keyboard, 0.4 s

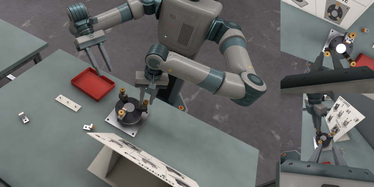R -85 579 582, 48 67 -56, -76 0 -65, 44. L 109 658 492, 0 100 0, -100 0 -3, 33. Base. Camera 805, 10 77 63, 99 -12 0

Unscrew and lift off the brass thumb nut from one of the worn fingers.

L> d1 e48
